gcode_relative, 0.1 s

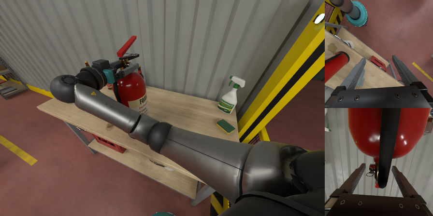R 552 -64 421, 72 -69 -7, 70 72 0, 80. L 419 349 395, 0 0 -100, 0 100 0, 80. Camera 88 -32 580, 69 -28 -67, -38 -93 0

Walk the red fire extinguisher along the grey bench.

T1 G91 G1 X0.1 Y-0.8 Z-0.4
